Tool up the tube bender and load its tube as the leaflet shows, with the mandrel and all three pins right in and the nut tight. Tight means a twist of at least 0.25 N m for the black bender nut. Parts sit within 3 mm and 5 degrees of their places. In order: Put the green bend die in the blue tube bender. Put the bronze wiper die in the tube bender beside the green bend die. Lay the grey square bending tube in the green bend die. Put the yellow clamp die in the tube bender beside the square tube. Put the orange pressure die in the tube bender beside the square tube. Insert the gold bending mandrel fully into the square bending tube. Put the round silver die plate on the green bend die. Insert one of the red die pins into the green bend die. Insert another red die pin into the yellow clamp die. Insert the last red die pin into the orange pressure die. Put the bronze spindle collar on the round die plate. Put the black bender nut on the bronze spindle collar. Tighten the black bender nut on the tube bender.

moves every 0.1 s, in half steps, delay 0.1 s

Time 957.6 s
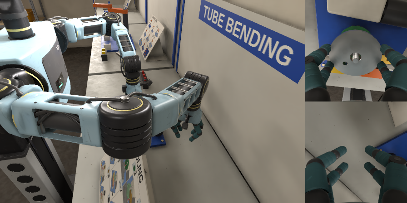C538 R536629372500600500406500534032t518476631i519524631m481524631r481476631e490558312 L483640426500600500536500407086t519550631i519448631m481448632r481551632e452565493

L498538500
L496532499i501538497m501537497r501465497
L498526500e505506493
L496518499
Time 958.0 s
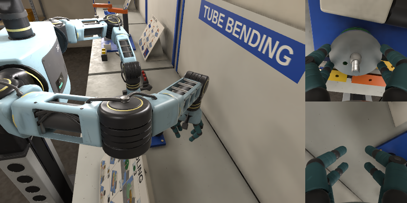C538 R536629372500600500406500534032t518476631i519524631m481524631r481476631e490558312 L483647426500600500536500407086t519550631i519448631m481448632r481551632e453568492

L498510500
Li501537498m501537498r501465497
hold
hold
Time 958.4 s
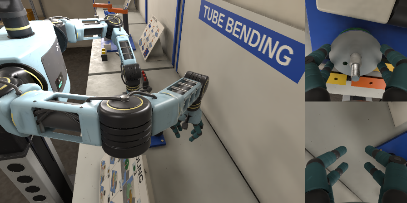C538 R536629372500600500406500535032t518476631i519524631m481524631r481476631e490557312 L483650426500600500536500407086t519550631i519448631m481448632r481551632e453569492

L498502500t499482500i501528500m501528500r501474499
L498500500t500494501i500510501m500509501r500491501
L498490500t500501500i500499500m500499500r500501500
L501478504
L521460521500498498500t500502500i500498500m500498500r500502500
L546448545500494498500t500499500i500501500m500501500r500499500
L578456574500490500500t500501500i500502500m500502500
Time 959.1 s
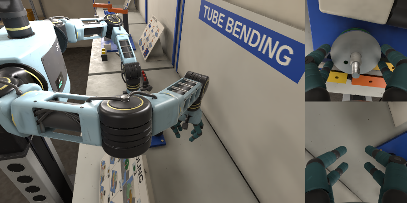C538 R536629372500600500406500534032t518476631i519524631m481524631r481476631e491557312 L484647427501600500536500407090t519552631i519446631m481446631r481553631e453567492

L603470596500486500500t499496500i500504500m500504500r500496500
L617482612500484500500i500504500m500504500
L619488621500484500500t500495500i500504500m500509500r500496500
L607488633502482500500t500495500i500504500m500504500r500496500
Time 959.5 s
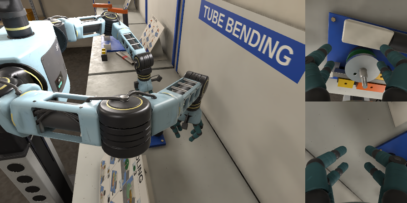C538 R536629372500600500406500535032t518476631i519524631m481524631r481476631e491557312 L498642439500600500542500409085t518550631i519448631m481448631r481550631e450565496

L585488646502480498500t500489500i500510500m500509500r500490500
L549488659502478498500t500495500i500512500m500509500r500489500
L510488665500478498500t500491500i500511500m500511500r500489500
L467490665502480498500t500495500i500510500m500509500r500496500e425490557
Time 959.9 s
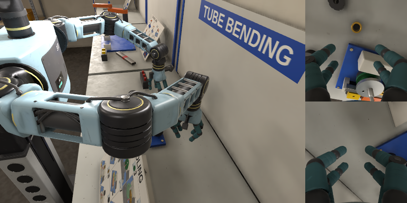C538 R536629372500600500406500534032t518476631i519524631m481524631r481476631e490557312 L513640461500600500551500414067t518541631i519457631m481457631r481542631e448565497

L434490658502482498500t500490500i500509500m500509500r500491500e406490563
L411490648502482500500t500495500i500505500m500505500r500495500e392488563
L400492641500482500500t500495500i500505500m500505500r500490500
L400500629500484500500t500495500i500505500m500505500r500495500
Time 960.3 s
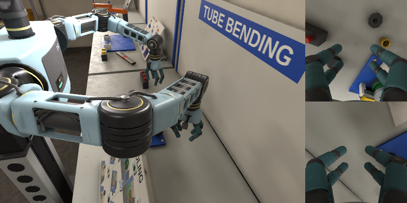C538 R536629372500600500406500534032t518476631i519524631m481524631r481476631e490557312 L506639486501600500560500420048t518532631i519467631m481467632r481534631e434564507

L408508612500486500500t500495500i500505500m500506500r500494500
L434520579t500499500i500502500m500502500r500498500
L459526546502494502500t500493498i500511497m500512497r500488497
L481522519t500499499i500502499m500502499r500498499
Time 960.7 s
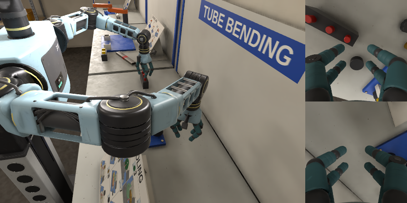C538 R536629372500600500406500535032t518476631i519524631m481524631r481476631e490558312 L492639504501600499566499425039t518528631i519472631m481472632r481527632e418564513

Lt500493498i500511497m500511497r500489497
Lt500501501i500498501m500497501r500503501
Li500497501r500504501
hold
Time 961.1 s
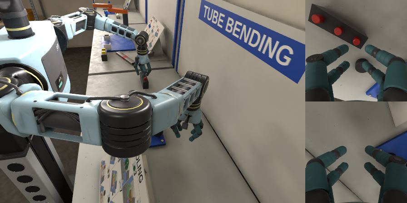C538 R536629372500600500406500535032t518476631i519524631m481524631r481476631e491558312 L490642507500600500567500426027t518523630i519479630m481480630r481520630e416565514

hold
L500508498
L501520496
L501538496
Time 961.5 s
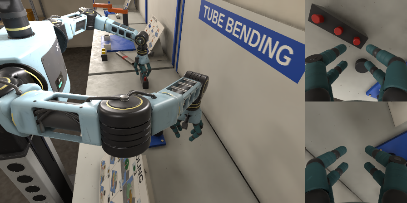C538 R536629372500600500406500535032t518476631i519524631m481524631r481476631e491558312 L490643507500600500567500426034t518525631i519475631m481475631r481525631e417565514

L501548496
L498546498
L498534498t500495500i500504500m500505500r500495500
L498522498
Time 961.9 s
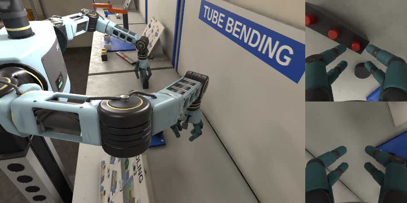C538 R536629372500600500406500534032t518476631i519524631m481524631r481476631e491558312 L490650507500600500567500426034t518525631i519475631m481475631r481525631e419566513

Lt500495500i500504500m500505500r500495500
Lt500495500i500504500m500505500r500495500
Lt500495500i500504500m500505500r500495500
Lt500495500i500504500m500505500r500495500
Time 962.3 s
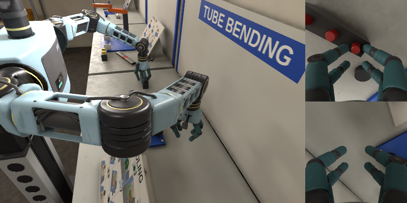C538 R536629372500600500406500534032t518476631i519524631m481524631r481476631e490558312 L490652507500600500567500426022t518518631i519480631m481481631r481519631e420567513

Lt500495500i500504500m500505500r500495500
Lt500495500i500504500m500505500r500495500
Lt500496500i500504500m500505500r500495500
Lt500496499i500506498m500506498r500495498
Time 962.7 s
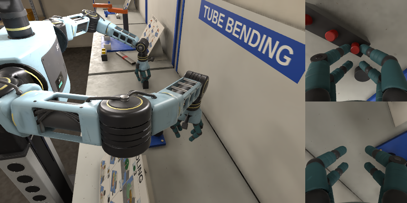C538 R536629372500600500406500535032t518476631i519524631m481524631r481476631e490558312 L490652507500600500567500426013t518513631i519483631m481487631r481513631e419567513

Lt500488494i500520491m500518491r500482491
Lt500480488i500531482m500528482r500472482
Lt500479488i500532481m500525483r500475483
Lt500479488i500533479m500525482r500475483
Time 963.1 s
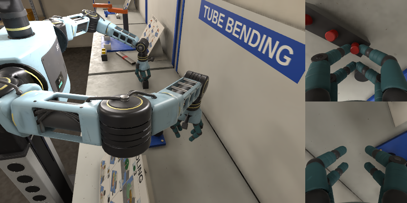C538 R536629372500600500406500534032t518476631i519524631m481524631r481476631e490558312 L490652507500600500567500426009t518511630i519485630m481495628r481505627e419567513

L498488498i500534479
L498474498
L498448500
L498422498
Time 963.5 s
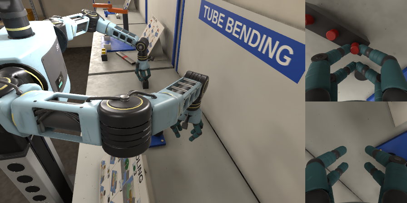C538 R536629372500600500406500534032t518476631i519524631m481524631r481476631e490558312 L490650507500600500567500426009t518510630i519485630m481495628r481505627e419567513

L497398491500502500500
L493388477500508500500
L485406437500520500500e487476504
L475434397500534502500e493482503
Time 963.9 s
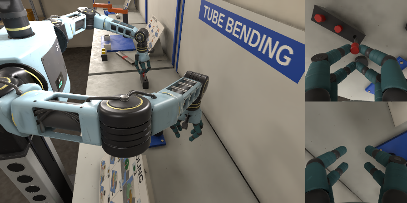C538 R536629372500600500406500535032t518476631i519524631m481524631r481476631e490558312 L490636505501600500565500424009t518510630i519485630m481495628r481505627e415564514

L468464362500544502500e508488499
Re501502504 L463484343500552502500e521492495
L460494332500554502500
L459498330498556502500
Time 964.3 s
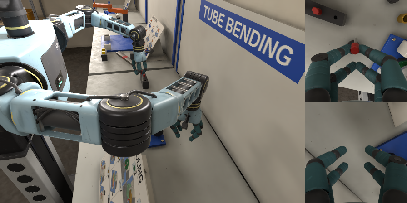C538 R536629372500600500406500535032t518476631i519524631m481524631r481476631e491557312 L486630486501600501547500412009t518510630i519485630m481495628r481505627e415562514

L457498330498556502500
L459498330498556502500
L457500330498556502500e592494465
L458500332498554502500e604496455
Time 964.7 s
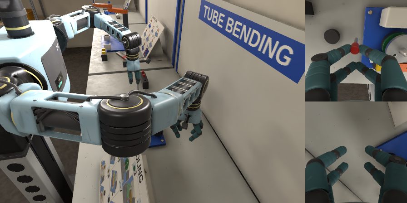C538 R536629372500600500406500535032t518476631i519524631m481524631r481476631e491557312 L481629463501600501523501403009t518510630i519485630m481495628r481505627e423561512

L459504340498552502500e607494445
L463510357498546502500
L471518395498534502500
L480522434498522500500
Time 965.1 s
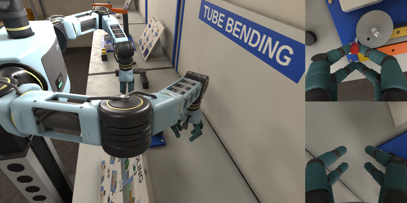C538 R536629372500600500406500534032t518476631i519524631m481524631r481476631e491557312 L474630436500600501492501400009t518510630i519485630m481495628r481505627e439560504

L489518468
hold
L497504495
L498502498498500500500
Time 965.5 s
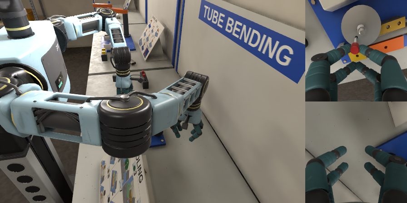C538 R536629372500600500406500534032t518476631i519524631m481524631r481476631e491557312 L473633431500600500485500401009t518510629i519485630m481495628r481505627e445562500

L498500498
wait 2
L498502498504500499500
L499506496507500497500
L499512496
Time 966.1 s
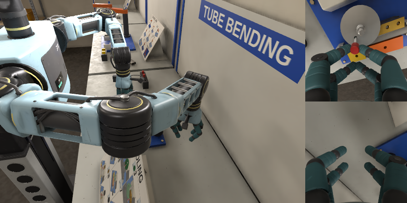C538 R536629372500600500406500535032t518476631i519524631m481524631r481476631e491557312 L473633430500600500485500401009t518510629i519485630m481495628r481505627e445562500

L499514496504500499500t500480490i500535478
L498514498504500499500
L498514500
L498516500
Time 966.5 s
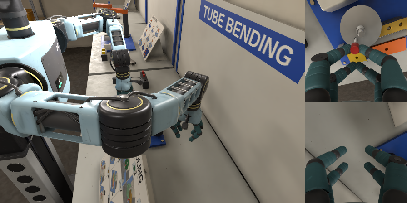C538 R536629372500600500406500535032t518476631i519524631m481524631r481476631e491557312 L473635430501600503486503401009t518510630i519485630m481495628r481505627e447563498

L498516500
L498516500
L498514500
L498514500
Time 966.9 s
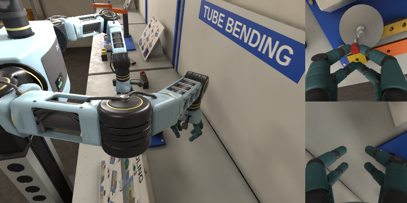C538 R536629372500600500406500534032t518476631i519524631m481524631r481476631e491557312 L473637430501600504485504401009t518511630i519485630m481495628r481505627e448564498

L498514500
L498516500
L498516500
L498516500
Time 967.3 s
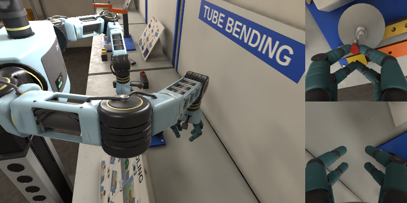C538 R536629372500600500406500535032t518476631i519524631m481524631r481476631e491557312 L473640430501600504485504401009t518511630i519485630m481495628r481505627e448565497

L498514500
L498514500
L498514500
L498516500
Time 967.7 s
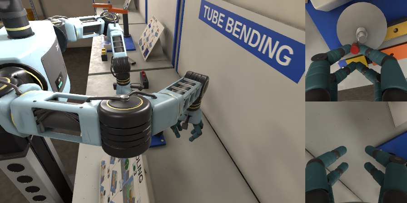C538 R536629372500600500406500534032t518476631i519524631m481524631r481476631e491557312 L473643430501600504485504401009t518511630i519485630m481495628r481505627e448566497

L498516500
L498516500
L498514500
L498514500
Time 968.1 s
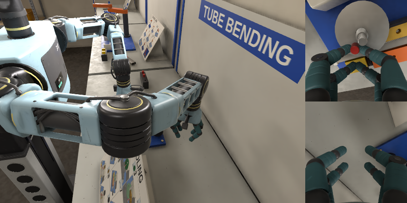C538 R536629372500600500406500535032t518476631i519524631m481524631r481476631e491557312 L473645430501600504485504401009t518511630i519485630m481495628r481505627e448567497

L498512500
hold
hold
hold
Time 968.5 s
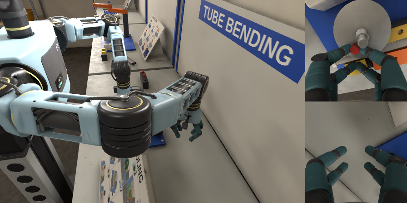C538 R536629372500600500406500535032t518476631i519524631m481524631r481476631e491557312 L473647430502600504485504401009t518510630i519485630m481495628r481505627e448568497

Lt500484492i500529483m500521487r500479487
L498500498t500494498i500512495m500508496r500492496
L498490500t500501500i500499500m500499500r500501500
L498476500t500503500i500497500m500497500r500503500
L499448504500496500500t500505500i500496500m500496500r500504500
L500420510500490500500t500512500i500488500m500486501r500514501
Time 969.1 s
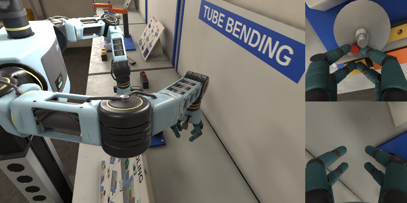C538 R536629372500600500406500534032t518476631i519524631m481524631r481476631e491557312 L473646430502600504485504401013t518513630i519483631m481493628r481507628e448568497

Re501502504 L505400531500470500500t500512501i500490501m500485503r500515503e467450529
L512396556498446500500t500508501i500495501m500487503r500513503e447448541
L518412582498422500500m500492502r500508502
L523436601498404498500i500501500
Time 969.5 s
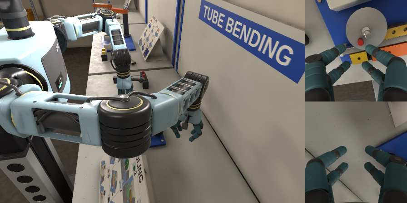C538 R536629372500600500406500535032t518476631i519524631m481524631r481476631e490557312 L474633434502600504498504400035t518525631i519473631m481479630r481521630e444562501

L526464611498396498500m500497500
L527482615498390498500
L527494615498390498500r500501500
L527498615498388498500
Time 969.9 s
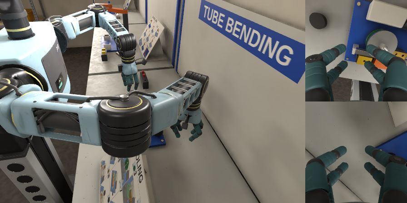C538 R536629372500600500406500534032t518476631i519524631m481524631r481476631e490557312 L478625449501600502548501412035t518525631i519474631m481475631r481525631e431559508

L527500615498390498500
L527500617498390498500e454500513
L527500617500390498500
L527498617500390498500
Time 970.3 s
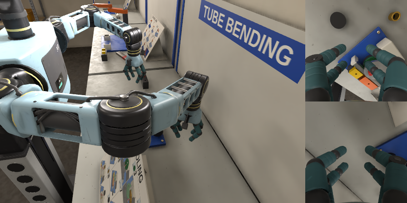C538 R536629372500600500406500534032t518476631i519524631m481524631r481476631e490557312 L483625467501600501589500454035t518525631i519474631m481474631r481525631e421561512

L525498615500390500500
L527498615500390500500
L528500613500390500500
L528500613500390498500
